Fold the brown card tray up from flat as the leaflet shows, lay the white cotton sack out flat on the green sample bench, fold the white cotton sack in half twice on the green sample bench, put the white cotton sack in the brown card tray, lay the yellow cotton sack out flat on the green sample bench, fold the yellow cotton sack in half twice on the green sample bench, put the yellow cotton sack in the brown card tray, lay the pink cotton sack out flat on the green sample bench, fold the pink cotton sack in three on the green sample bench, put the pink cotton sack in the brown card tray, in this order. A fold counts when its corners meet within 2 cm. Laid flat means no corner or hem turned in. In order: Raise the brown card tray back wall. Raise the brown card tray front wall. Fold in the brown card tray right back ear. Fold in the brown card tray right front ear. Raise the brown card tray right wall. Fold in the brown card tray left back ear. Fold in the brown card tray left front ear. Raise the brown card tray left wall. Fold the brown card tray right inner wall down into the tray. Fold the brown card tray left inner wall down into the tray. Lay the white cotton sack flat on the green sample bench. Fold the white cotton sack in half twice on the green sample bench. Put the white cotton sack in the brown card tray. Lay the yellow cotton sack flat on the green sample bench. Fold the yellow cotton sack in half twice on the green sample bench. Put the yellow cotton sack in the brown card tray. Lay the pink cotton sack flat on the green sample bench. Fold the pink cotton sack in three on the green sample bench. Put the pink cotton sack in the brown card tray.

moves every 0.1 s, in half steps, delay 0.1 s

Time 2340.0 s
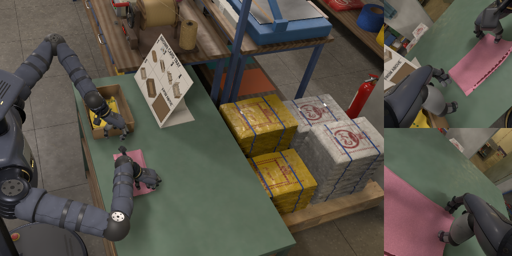C545 R487850503497600499593503536050t515515624i523580625m507580625r490540566l479539559e467783415 L447826550487599495402487487045t515483624i524423625m506424625r490459566l479460559e378751608

hold
hold
R499500498
R500504500
R500508500
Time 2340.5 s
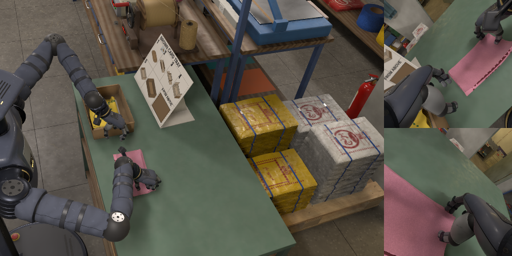C545 R487850503497600499593503536050t515515624i523580625m507580625r490540566l479539559e467784415 L447826550487599495402487487045t515483624i524423625m506424625r490459566l479460559e378751608

R500508500
R497510499
Rt501500501
Ri500500501
hold
R499510498
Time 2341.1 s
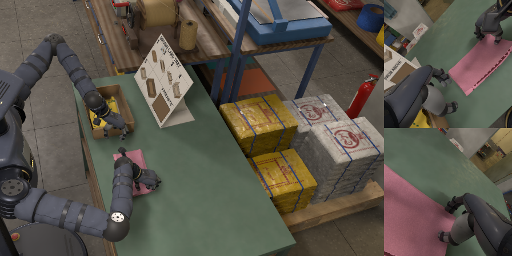C545 R487851503498600499593502536050t514514625i523580626m506579625r490540566l479539559e467784415 L447826550487599495402487486045t515483624i524423625m506424625r490459566l479460559e378751608

hold
Ri501500500
hold
R499510498499500503500t502500500
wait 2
Rt501504500i500495500m500496501
